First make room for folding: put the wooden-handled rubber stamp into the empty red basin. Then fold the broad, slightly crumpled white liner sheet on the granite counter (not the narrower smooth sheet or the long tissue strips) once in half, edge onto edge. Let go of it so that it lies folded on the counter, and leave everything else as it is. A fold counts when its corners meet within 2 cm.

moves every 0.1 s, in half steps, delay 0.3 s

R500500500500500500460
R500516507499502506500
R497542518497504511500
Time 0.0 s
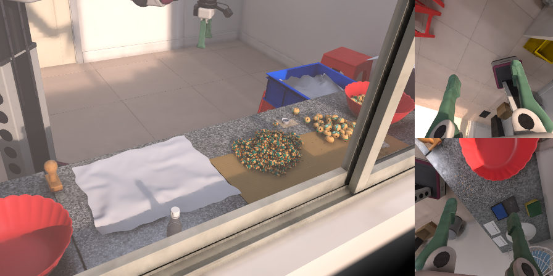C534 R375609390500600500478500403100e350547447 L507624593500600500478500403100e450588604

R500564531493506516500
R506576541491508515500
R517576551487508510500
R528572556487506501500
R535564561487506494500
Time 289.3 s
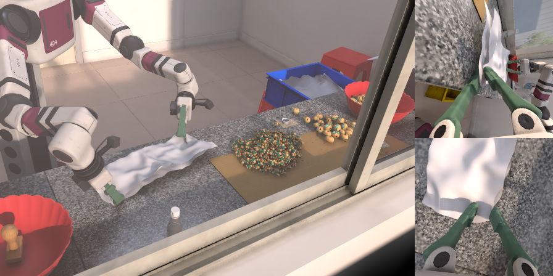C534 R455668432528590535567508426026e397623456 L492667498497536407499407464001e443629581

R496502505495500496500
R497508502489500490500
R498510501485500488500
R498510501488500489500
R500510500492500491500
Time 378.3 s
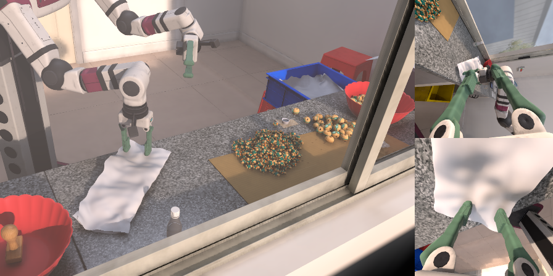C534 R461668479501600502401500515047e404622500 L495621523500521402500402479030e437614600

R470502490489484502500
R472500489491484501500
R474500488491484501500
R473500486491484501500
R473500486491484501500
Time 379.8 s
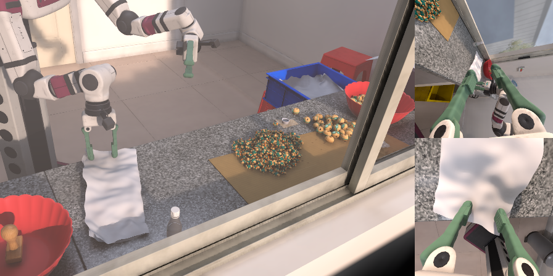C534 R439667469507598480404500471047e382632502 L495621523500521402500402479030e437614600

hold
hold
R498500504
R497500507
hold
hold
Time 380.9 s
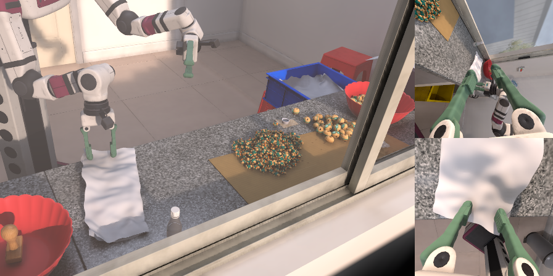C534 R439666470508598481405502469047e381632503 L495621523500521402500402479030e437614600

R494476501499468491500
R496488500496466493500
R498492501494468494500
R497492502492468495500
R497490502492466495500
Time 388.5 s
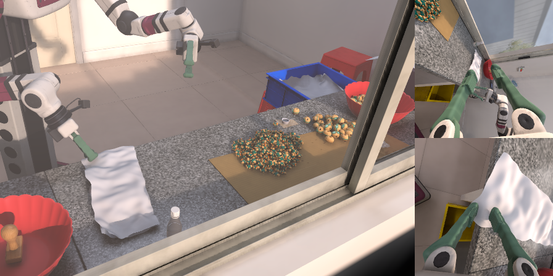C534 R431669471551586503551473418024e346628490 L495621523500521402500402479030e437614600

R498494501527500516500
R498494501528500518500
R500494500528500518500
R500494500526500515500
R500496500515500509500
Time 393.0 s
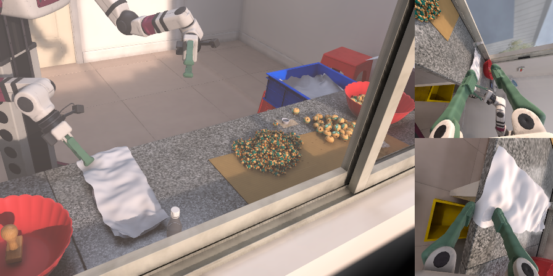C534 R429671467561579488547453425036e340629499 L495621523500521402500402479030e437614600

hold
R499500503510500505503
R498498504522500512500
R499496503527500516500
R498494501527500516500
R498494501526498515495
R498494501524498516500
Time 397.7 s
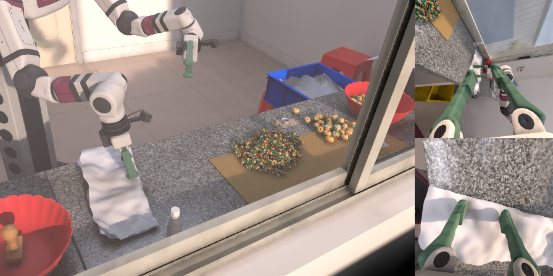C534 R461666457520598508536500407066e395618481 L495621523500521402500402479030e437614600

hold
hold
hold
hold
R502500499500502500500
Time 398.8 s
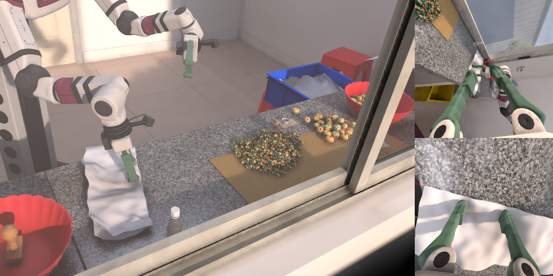C534 R463668456523597505523500403066e396618482 L495621523500521402500402479030e437614600

R521500499500526496500
R522502501500526496500
R521502499500526496500
R521500499500526496500
R516500499500526496500
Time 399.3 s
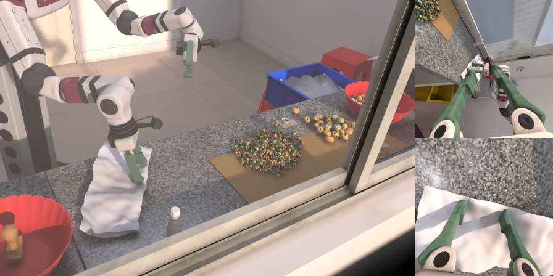C534 R468668456527596500501500400066e398618484 L495621523500521402500402479030e437614600

R513500499500524496500
R508500497499514498500
R503500498499504498500
hold
hold
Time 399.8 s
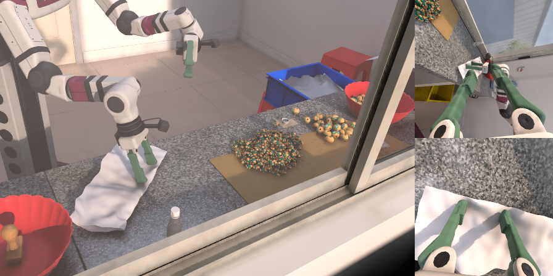C534 R473668456529595493477500403066e402618487 L495621523500521402500402479030e437614600

hold
hold
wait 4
R504502500499512498500
R511502498498522497500
R513500499500526496500
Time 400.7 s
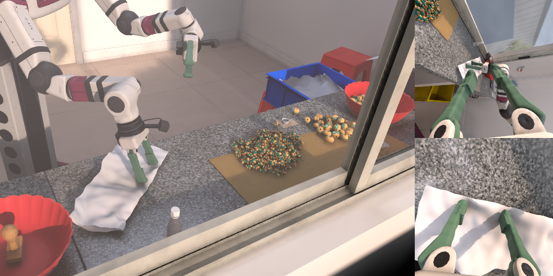C534 R473668455530595493477500403066e402618487 L495621523500521402500402479030e437614600

R512500497500526496500
R510500496499526498500
R505500497499526498500
R502500496499526498500
R500500496500528500500
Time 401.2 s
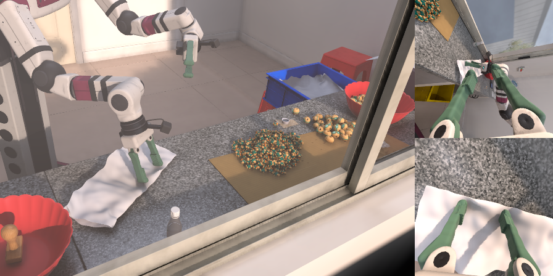C534 R476668455530594486457500410066e404618490 L495621523500521402500402479030e437614600

R500500496500526500500
R498502497500526500500
R498502497500526500500
R498500497500526500500
R498500497498526501500
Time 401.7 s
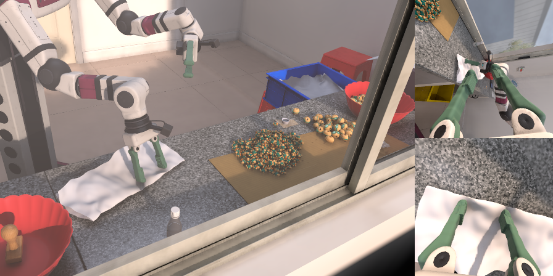C534 R476667454526594478436500423066e407617492 L495621523500521402500402479030e437614600

R499500498498526501500
R498502501500526500500
R498500501500524500500
R498500501500516500500
hold
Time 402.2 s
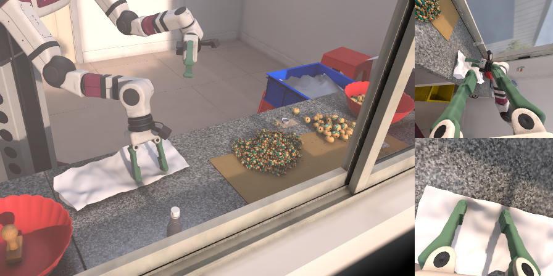C534 R475667453520594472419500442066e410616494 L495621523500521402500402479030e437614600

hold
hold
hold
R500478500
R499454498
R494442499
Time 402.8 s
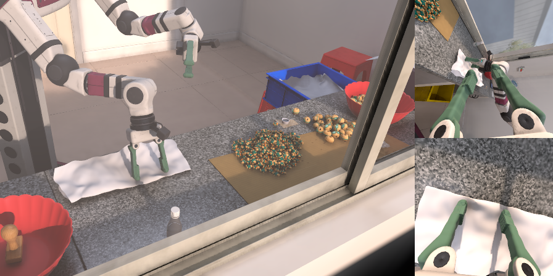C534 R475667453517594470413500450066e411615495 L495621523500521402500402479030e437614600

R487444498500498500464
R481458500500488500500
R477474500498478501500
R470486497498472501500
R466490498498468501500
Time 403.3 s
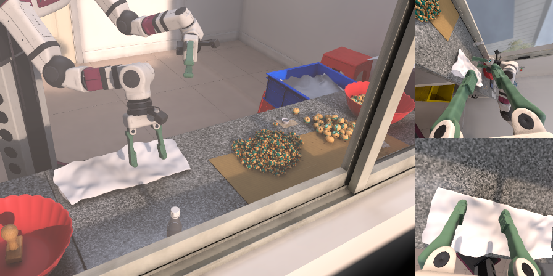C534 R473654453519594471415500447066e408616492 L495621523500521402500402479030e437614600

R461492498498466501500
R458492497500466500500
R457492499499466498500
R457494499497466499500
R457494499498468501500
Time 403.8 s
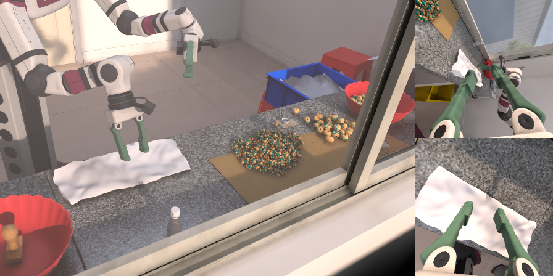C534 R463651453527593476435498424035e395622487 L495621523500521402500402479030e437614600

R457494499498466501496
R457496499500466500500
R460498499500466500500
R460500499500466500500
R462502500503466501500
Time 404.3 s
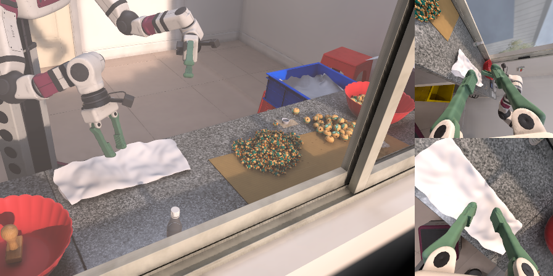C534 R451649452534593483463497407030e378623478 L495621523500521402500402479030e437614600

R463502502503466501500
R463502502502466499500
R462504500502466499500
R462504500503466501500
R463504502503466501500
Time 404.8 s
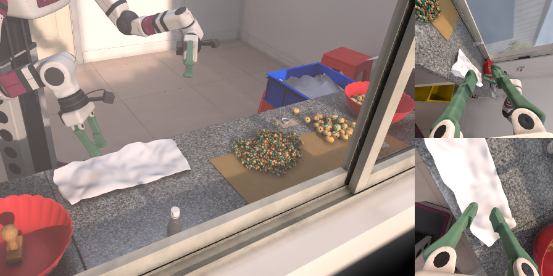C534 R440650452537593496495497400026e362616468 L495621523500521402500402479030e437614600

R462506500503466501500
R461506501503466501500
R461504501502466499500
R462504500500466500500
R465504500500468500500
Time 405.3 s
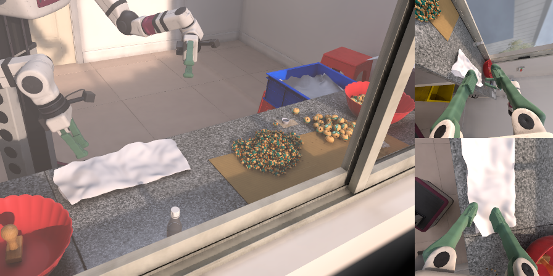C534 R431651452536593508525499403026e351607461 L495621523500521402500402479030e437614600

R471504502503474501500
R478502499503482501500
R490500499
R496500500500498500500
hold
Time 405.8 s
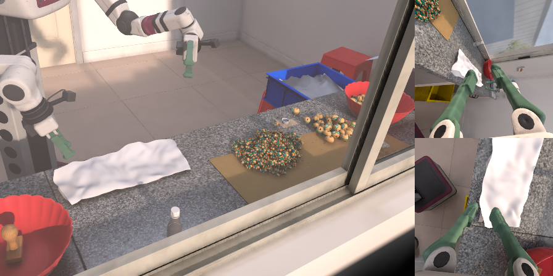C534 R421652453532593520552500415026e343594455 L495621523500521402500402479030e437614600

R500500500
hold
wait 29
R494504499485500495497
R490506495472500489496
R489506497470500486500
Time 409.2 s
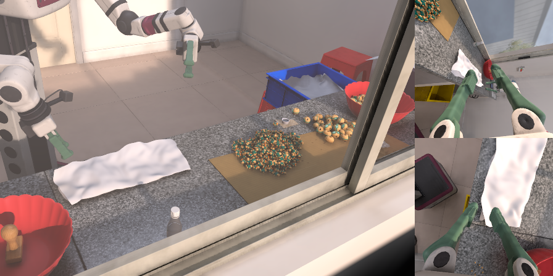C534 R421652453532593520553500415026e342593455 L495621523500521402500402479030e437614600

R489506497470500486500
R492506498470500486500
R493508497469502484500
R493508497469502484500
R494506499469502484500
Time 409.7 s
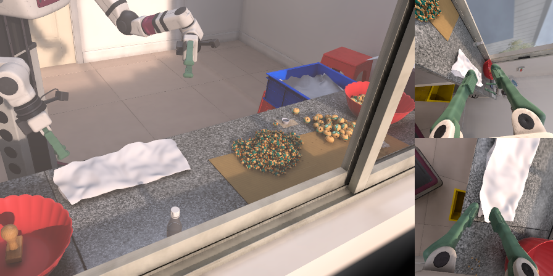C534 R418654452542591497552474418022e333601464 L495621523500521402500402479030e437614600

R496506498470502486500
R496508498470502486503
R496512498469504484500
R497512499469504484507
R497514499470504486500
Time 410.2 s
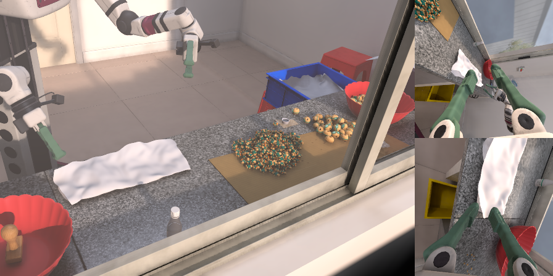C534 R417656451554579472545445430022e327617485 L495621523500521402500402479030e437614600

R496518498470506486508
R499520494469506484500
R500520493470504486500
R507514489477502489500
R513508483484500489500
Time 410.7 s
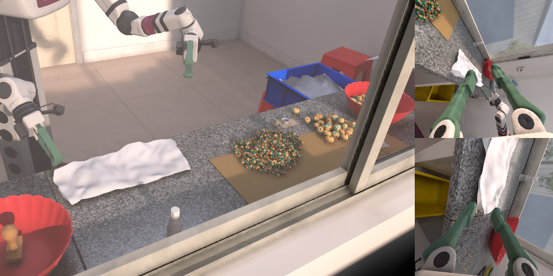C534 R416660450562560449532421447031e328626507 L495621523500521402500402479030e437614600

R509504485
R503500493497498499497
hold
hold
hold
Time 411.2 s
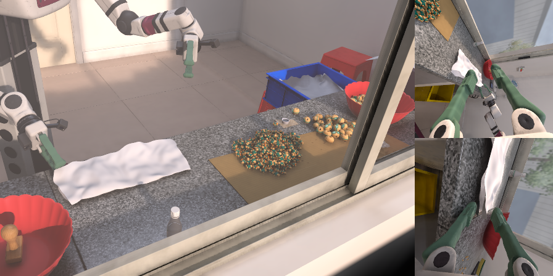C534 R418663447566545440525412460031e329626507 L495621523500521402500402479030e437614600

hold
hold
R501502497506502501495
R502506499510502505490
R502508499515500509500
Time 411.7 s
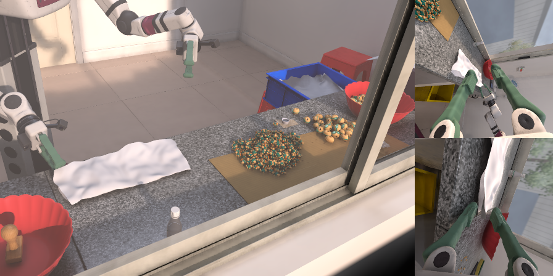C534 R418663447566545440525412461028e329626507 L495621523500521402500402479030e437614600

R500510500519500512494
R500510500521500515495
R500508500524500516495
R501506502525500517500
R501506502527500516500
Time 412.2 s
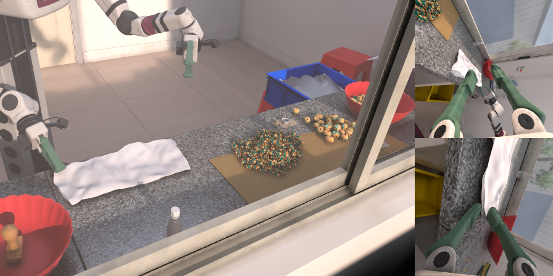C534 R418665447561559448532421448012e331627504 L495621523500521402500402479030e437614600

R501506502527500516500
R498506501527500516494
R498504501527500516500
R498504501528500518500
R501504502526500519500
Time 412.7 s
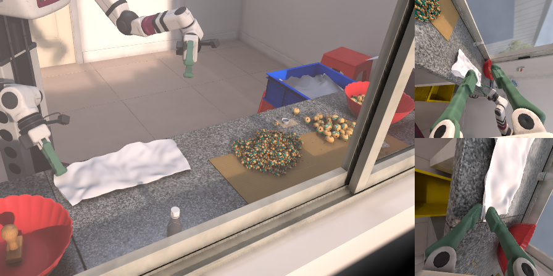C534 R418667447551579465543442431005e334623490 L495621523500521402500402479030e437614600

R498504501525500517497
R498504501527500516500
R498504501527500516504
R498504501527500516500
R498506501528500518495
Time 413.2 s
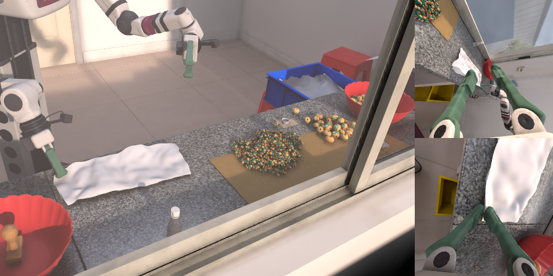C534 R418668447537592487550468420002e339617475 L495621523500521402500402479030e437614600

R498506501528500518500
R498504501526500515500
R498504501515500509500
hold
R498506501
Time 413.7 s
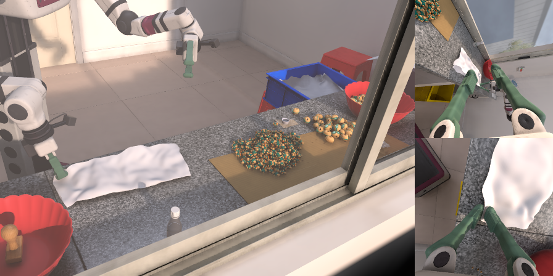C534 R418668448523597510553496415004e347610465 L495621523500521402500402479030e437614600

hold
hold
hold
hold
hold
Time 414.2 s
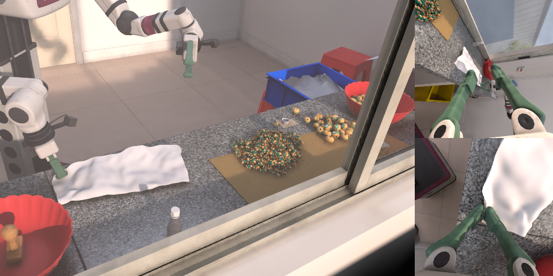C534 R418668448521597512553499415002e348610464 L495621523500521402500402479030e437614600

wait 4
R498504501503500501510
R496504505
R495502508502500503519
R493496511504500502500
R493488511504500502519
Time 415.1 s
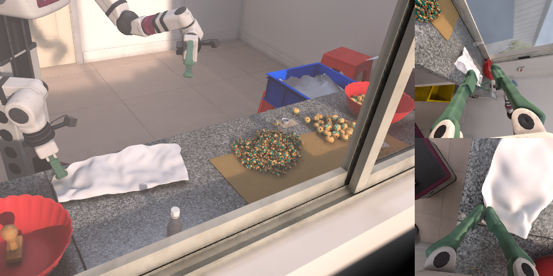C534 R417668448521597513553500415002e348610464 L495621523500521402500402479030e437614600

R495480508
R495476503503500501507
R497474502503500501500
R497474502
R495476503503500501500
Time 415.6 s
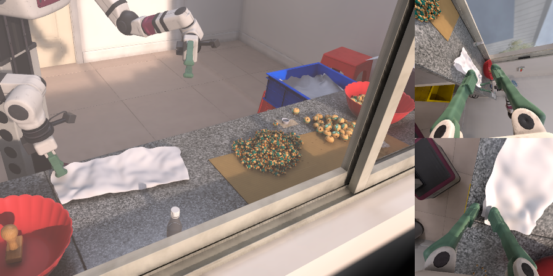C534 R416665450519597516553503415023e346606462 L495621523500521402500402479030e437614600

R493476504
R492474503
R492476503
R492476503
R492478503500500500500
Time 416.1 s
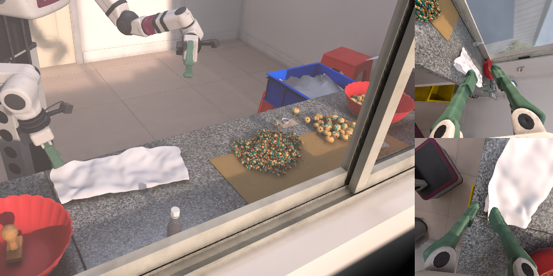C534 R414658451518597517553505415023e344597457 L495621523500521402500402479030e437614600

R494488501
R498496501
hold
hold
R503504501488504496503
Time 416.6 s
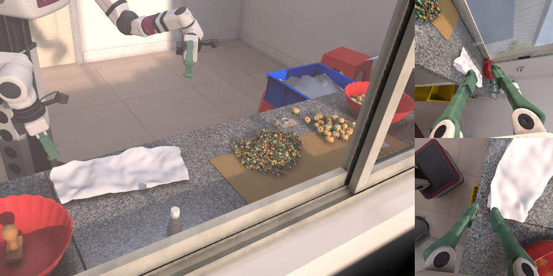C534 R412653452518597517553505415023e342590454 L495621523500521402500402479030e437614600

R506508501475508490505
R506510501468510487500
R506510501468512487504
R507510500471512487500
R507512500470512490500
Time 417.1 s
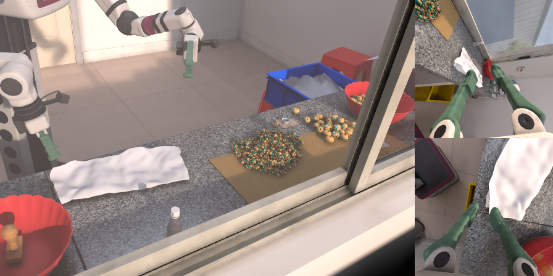C534 R413654451523597504550492414028e338598459 L495621523500521402500402479030e437614600

R507514500469514491500
R508514502469516491504
R507514500469516491500
R507516500470514493500
R508518497470516493500
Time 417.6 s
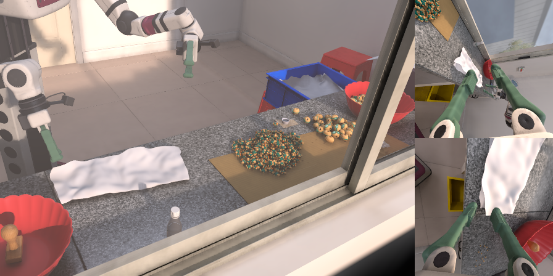C534 R415657452532591474537463415030e339622482 L495621523500521402500402479030e437614600

R510516496471514495500
R506510499482508497500
R503504501
hold
hold
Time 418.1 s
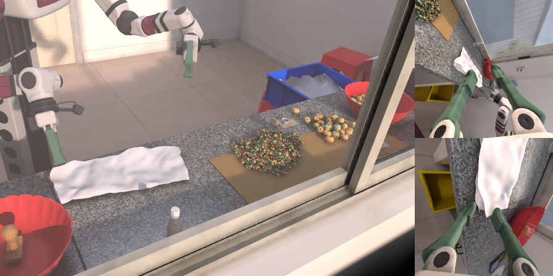C534 R417661451532579447523440424033e346633505 L495621523500521402500402479030e437614600

R501476506514498500503
R503454512529496501500
R509456511534496502500
R519472507535496504505
R536480506534496505500
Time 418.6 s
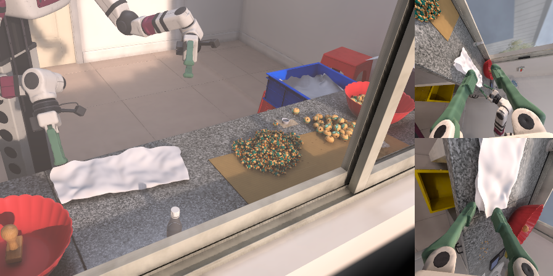C534 R417658452532582452523444420033e346631498 L495621523500521402500402479030e437614600

R556484503534498505503
R575486500534500505500
R590486501532500502500
R597488501525500499500
R599490504520500497505
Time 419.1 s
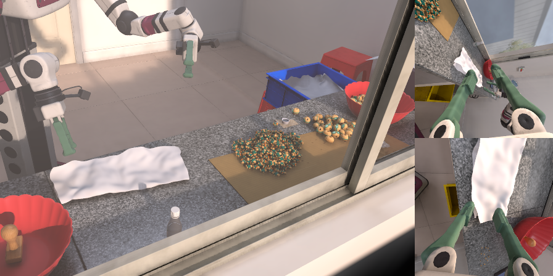C534 R425652454531593478526469408041e352622477 L495621523500521402500402479030e437614600

R600496509512500497500
R598500514509500495500
R598504522507498493500
R596508523507498496503
R596514523508500497500
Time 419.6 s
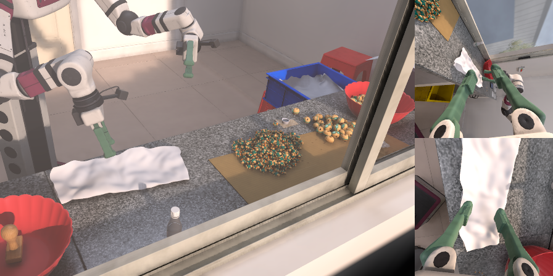C534 R454650455531595499526491404046e385618474 L495621523500521402500402479030e437614600

R597516527508500497500
R595518528507500496500
R588518528504500495500
R554512518
hold
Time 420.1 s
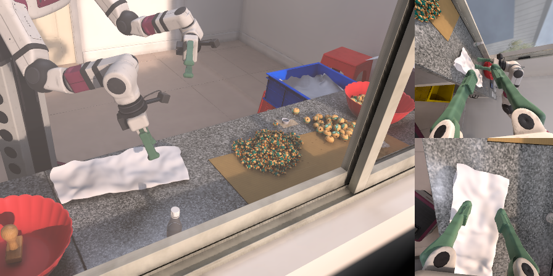C534 R481653461533594508526499404049e410610484 L495621523500521402500402479030e437614600

hold
hold
hold
hold
R472494496504512502500
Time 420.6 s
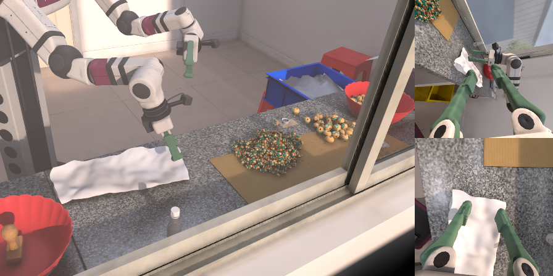C534 R490655464534593509526500403049e416606487 L495621523500521402500402479030e437614600

R440488490506526506497
R426488487507530507500
R423490486510528508495
R426492487512528509500
R427494489515528509500
